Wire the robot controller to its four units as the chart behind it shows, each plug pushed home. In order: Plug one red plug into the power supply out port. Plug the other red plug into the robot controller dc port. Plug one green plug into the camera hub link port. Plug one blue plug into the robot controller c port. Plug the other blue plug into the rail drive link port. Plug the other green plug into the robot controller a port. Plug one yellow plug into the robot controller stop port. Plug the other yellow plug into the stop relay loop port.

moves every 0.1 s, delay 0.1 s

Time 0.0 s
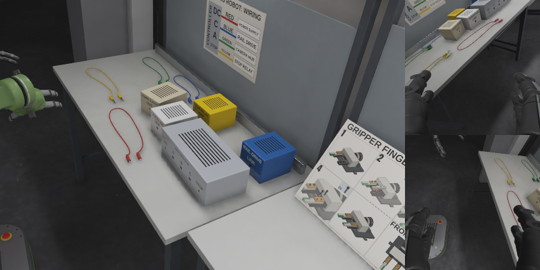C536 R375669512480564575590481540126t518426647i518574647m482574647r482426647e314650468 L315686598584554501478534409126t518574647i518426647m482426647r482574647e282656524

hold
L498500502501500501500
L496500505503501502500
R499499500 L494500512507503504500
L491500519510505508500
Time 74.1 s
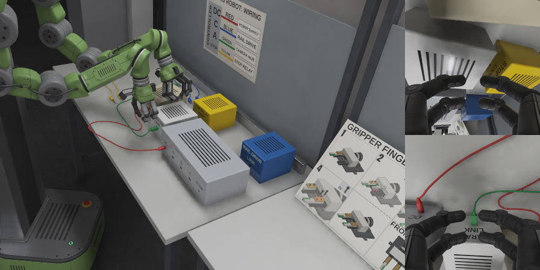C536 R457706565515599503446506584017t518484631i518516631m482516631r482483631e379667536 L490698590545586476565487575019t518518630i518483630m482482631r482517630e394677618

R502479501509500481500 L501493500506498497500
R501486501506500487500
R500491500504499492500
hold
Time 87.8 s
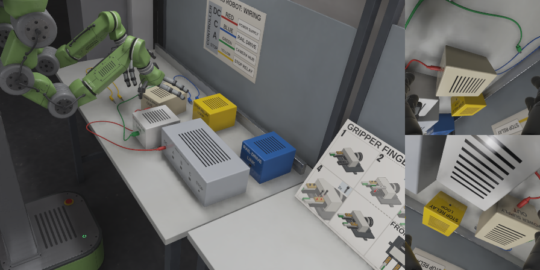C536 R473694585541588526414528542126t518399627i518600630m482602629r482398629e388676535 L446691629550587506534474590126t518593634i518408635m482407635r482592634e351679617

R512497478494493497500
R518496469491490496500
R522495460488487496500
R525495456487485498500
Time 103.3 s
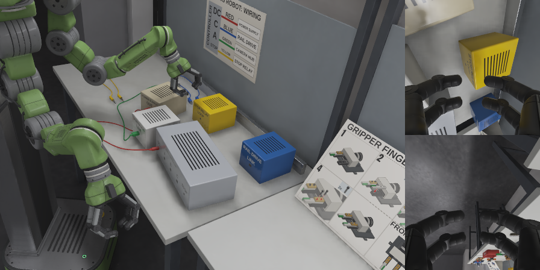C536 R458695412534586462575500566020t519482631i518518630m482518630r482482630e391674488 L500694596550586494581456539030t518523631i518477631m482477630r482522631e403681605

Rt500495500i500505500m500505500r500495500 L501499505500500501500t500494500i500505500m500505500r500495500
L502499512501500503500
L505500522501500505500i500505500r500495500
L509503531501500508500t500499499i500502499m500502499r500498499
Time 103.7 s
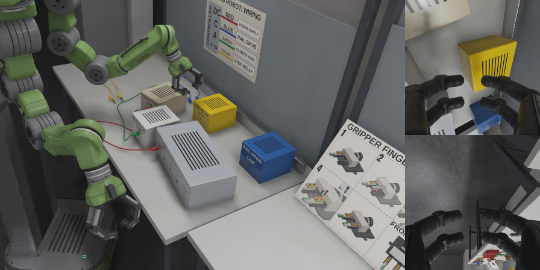C536 R459695412534586462575500566028t519478631i518522630m482522630r482478630e391674488 L501694600547588495582458538021t518518631i518481631m482481630r482519631e405680606

L512508540502500512500t500496497i500507496m500507497r500493496
L514514546503499515500t500502500i500501500m500500501r500499500
L514521547502499516500t500499500i500505499m500505499r500495499
L512527544501500517500t500501502i500498502m500498502r500503502
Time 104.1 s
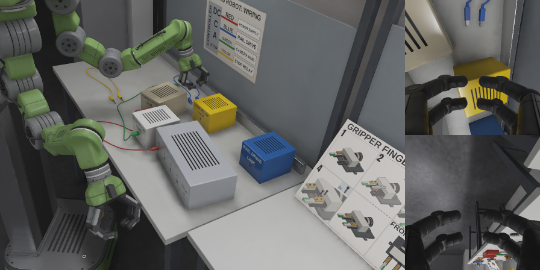C536 R459695412534586462575500566030t519477631i518523630m482523631r482477631e391674488 L507701620526597497590477538016t518517630i518485629m482485630r482515629e421672613

L511533539501500517500
L510536533501500516500
L507533527501500514500
L506526521500500511500
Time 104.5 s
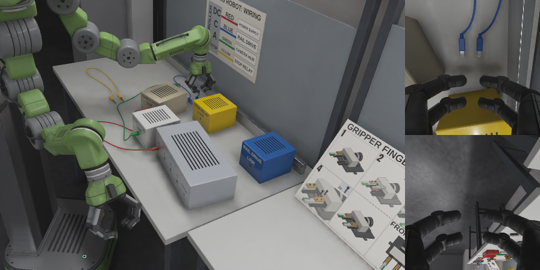C536 R459695412534586462575500566030t519477631i518523630m482523631r482477631e391674488 L510714634503600497593499537017t518517631i518484630m482484631r482517630e432666619

L504518514500500507500
L501510508501500503500
L499504504
L499501501
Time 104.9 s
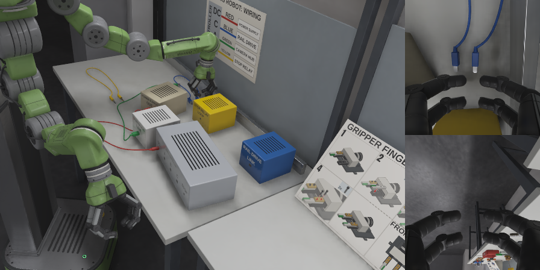C536 R459695412534586462575500566030t519477631i518523630m482523631r482477631e391674488 L512721640492600497592508537017t518517631i518484630m482483631r482517630e441660623

hold
hold
hold
hold
L499498499
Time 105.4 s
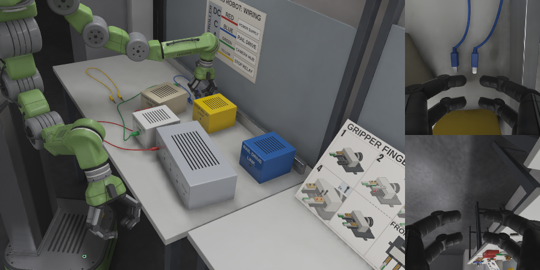C536 R459695412533586462575500566030t519477631i518523630m482523631r482477631e391674488 L512722640493600497592508537017t518517631i518484630m482483631r482517630e441660623

L499498499
hold
hold
L499504500
L499510500500499501500
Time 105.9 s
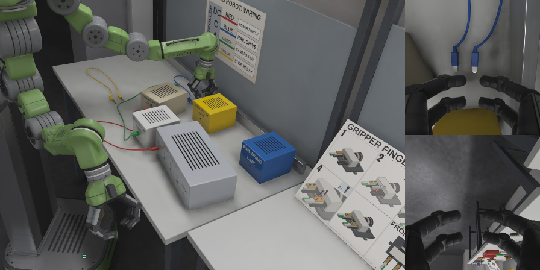C536 R459695412534586462575500566030t519477631i518523630m482523631r482477631e391674488 L512722639493600497592507537017t518517631i518484630m482483631r482517630e441660623

L499517501
L499522501
L498522500
L499517500
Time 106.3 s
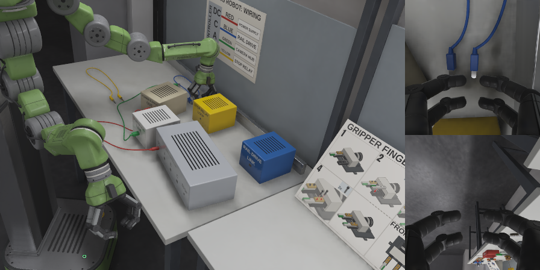C536 R459695412534586462575500566030t519477631i518523630m482523631r482477631e391674488 L512729639492600497592509538017t518517631i518484630m482483631r482517630e442660623

L499512500
L499507500
L498503500
hold
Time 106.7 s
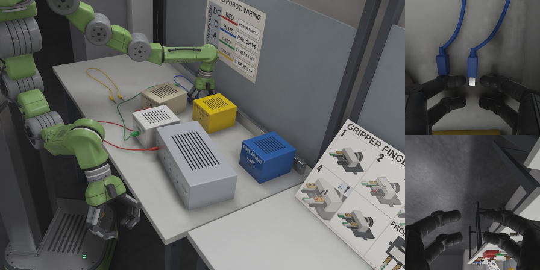C536 R459695412534586462575500566030t519477631i518523630m482523631r482477631e391674488 L512734639492600497592509538018t518517631i518483630m482483631r482517630e443660623

Lt500496500i500502501m500503500r500498500
L498503501t500494500i500504501m500505500r500495500
Lm500505500
Lt500496500i500504500m500505500r500495500
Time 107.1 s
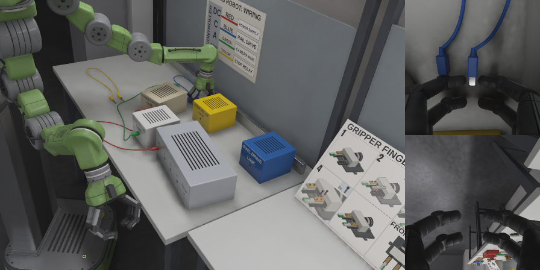C536 R459695412534586462575500566030t519477631i518523630m482523631r482477631e391674488 L512734639492600497592509538014t518514631i518484630m482485631r482515630e443660623

Lt500497500i500505500m500505500r500495500
Lt500497500i500504500m500505500r500495500
Lt500499500i500501501m500505500r500495500
Lt500501499i500498501m500505500r500495500
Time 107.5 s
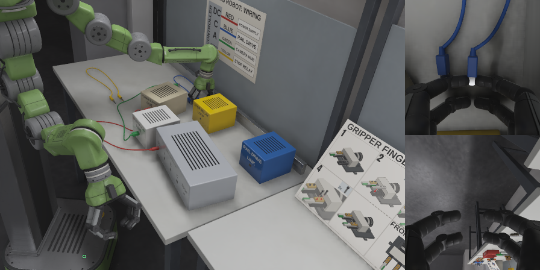C536 R459695412534586462575500566030t519477631i518523630m482523631r482477631e391674488 L512734639492600497592509538005t518510631i518489630m482492631r482509630e443660623

Lt500498498i500505498m500504498r500496498
Lt500492495i500515491m500512491r500488492
Lt500486491i500523484m500520483r500481485
Lt500485490i500523483m500521482r500479483
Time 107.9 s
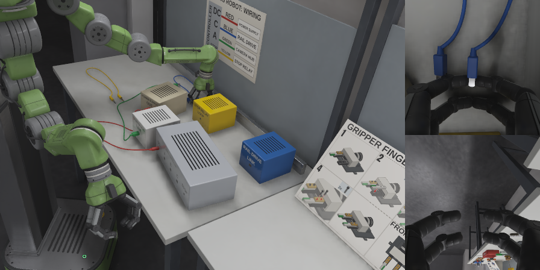C536 R459695412534586462575500566030t519477631i518523630m482523631r482477631e391674488 L512735640492600497592508538003t518509630i518489630m482494630r482506630e442661623

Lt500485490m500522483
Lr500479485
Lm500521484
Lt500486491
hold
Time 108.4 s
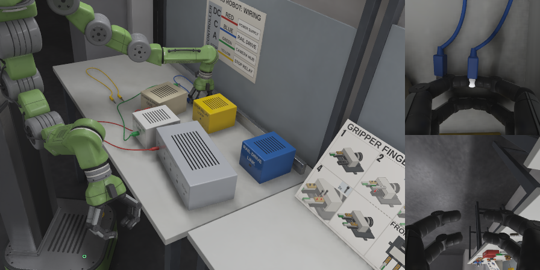C536 R459695412534586462575500566030t519477631i518523630m482523631r482477631e391674488 L512735640492600497592508538001t518508629i518490629m482495629r482505629e442661623

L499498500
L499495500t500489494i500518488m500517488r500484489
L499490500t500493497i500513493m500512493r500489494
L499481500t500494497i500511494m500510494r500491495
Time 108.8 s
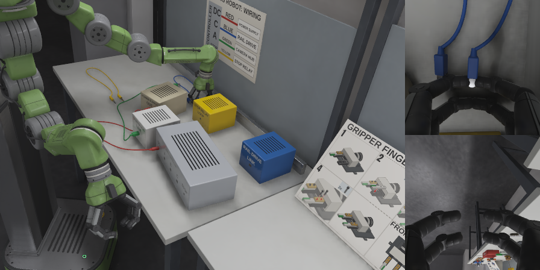C536 R459695412533586462575500566030t519477631i518523630m482523631r482477631e391674488 L512734639492600497592508538001t518508630i518490629m482495629r482505629e442661623

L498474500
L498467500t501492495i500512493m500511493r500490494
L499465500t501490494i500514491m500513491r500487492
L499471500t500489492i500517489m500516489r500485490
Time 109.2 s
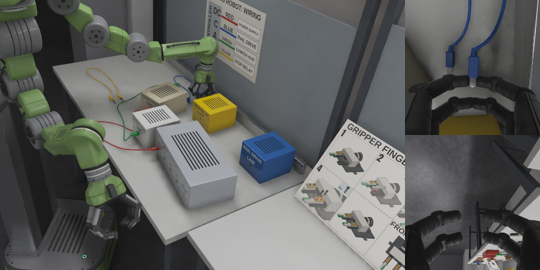C536 R459695412533586462575500566030t519477631i518523630m482523631r482477631e391674488 L512724639493600497592508538002t518509631i518490630m482495630r482506629e441660623

L499482500t500487491i500519487m500518487r500483488
L499491501t500486490i500520486m500520485r500481486
Lt500489493i500516490m500515489r500485490
Lt500493496i500510494m500510494r500491495
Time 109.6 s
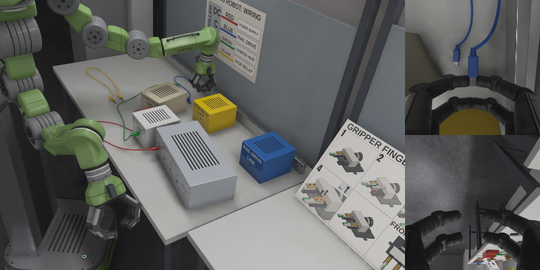C536 R459695412533586462575500566030t519477631i518523630m482523631r482477631e391674488 L512715639492600497592508538002t519508631i518491629m482495629r482506629e441658623

hold
hold
R500495499 L498496496500498498500
R502490497 L497492492499496496500
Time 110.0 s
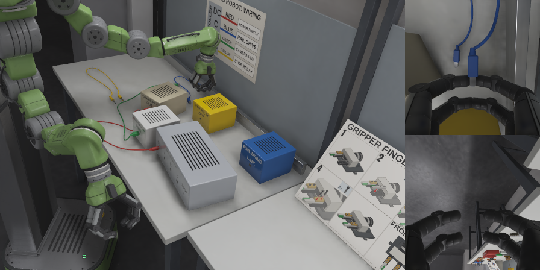C536 R459695412534586462575500566030t519477631i518523630m482523631r482477631e391674488 L512715640492600497592508538002t519509631i518490629m482495630r482506629e442657623

R508490489502500502500 L495487485499495493500
R517493479504500503500 L493481479498492490500e478517490
R525497469505500504500 L491476470495489488500t500492495i500512494m500511493r500489494e474520488
R531498463506500505500 L490473464493487486500t500490494i500514492m500513491r500487492e472518488
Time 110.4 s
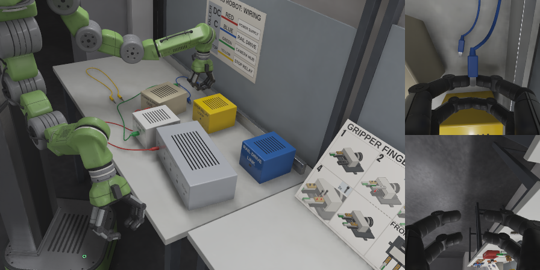C536 R463691407531588465575500566030t519477631i518523630m482523631r482477631e397669481 L510710634503600495589499546002t519509631i518490629m482495630r482506629e434663620

R533497464506499505500e521481476 L490473460489485487500t500489492i500516490m500515489r500485490e471512489
R532497471506498505500e534465463 L490475458484485489500t500487491i500519488m500518487r500483488e486505495
R527496487507496505500e521476479 L489478458479486492500t499486490i500520486m500519485r500481486e477506494
R521493506507494504500 L489481458475487495500t499485489i500522484m500521483r500479484
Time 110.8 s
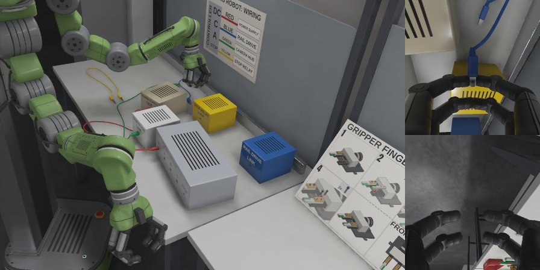C536 R479691391523594476573499568030t519477631i518523630m482523630r482477631e415653461 L507696613527594481574493567002t519508631i518491629m482495630r482506629e419670614

R512495525507493503500 L489485459471489499500
R504495537506492501500 L490488460469491503500
R499497543505492500500 L490492461467493507500
R498496543505492500500 L490495463467495509500
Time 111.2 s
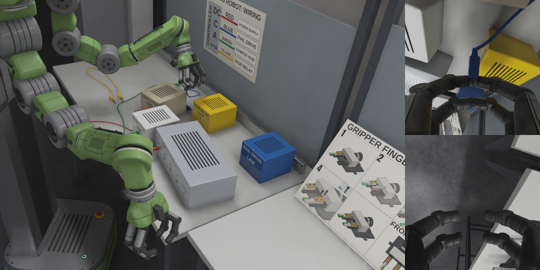C536 R483690401522597486567496575030t519477631i518523630m482523630r482477631e417651463 L503691596533582453563518576001t518508631i518491629m482495629r482505629e413671613

R497498543506492501500 L492496469471497509500
R497498543506492500500 L494497475476498508500
R497498543506491500500 L496498483483499505500
R497498543506491500500 L497499491490500503500
